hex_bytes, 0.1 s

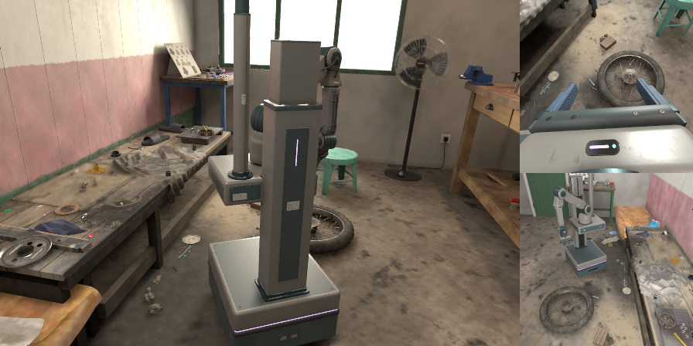R 256 582 1740, -25 65 72, 95 0 32, 110. Base. Camera 750, 1 35 94, 100 -3 0

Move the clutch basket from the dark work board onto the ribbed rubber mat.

800800800800800800000905803856
